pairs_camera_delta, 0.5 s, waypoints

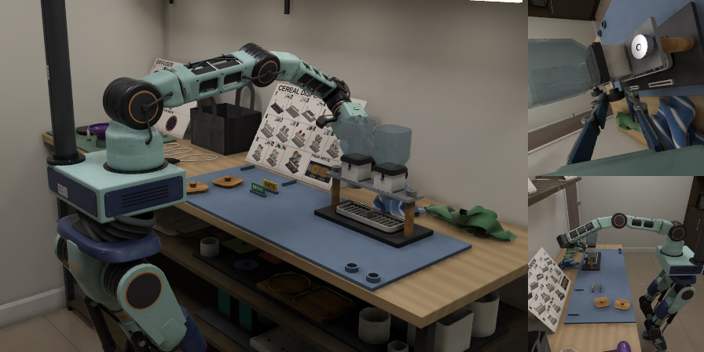R 288 -43 1811, 30 74 -61, -33 68 66, 33. Base. Camera 669, 1 -95 -30

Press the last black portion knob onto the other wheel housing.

position x=-1 y=+0 z=-2 rotation rx=+0.0 ry=+0.0 rz=+0.1 grip=-2 | base forward=+0 left=+0 turn_left=+0.0
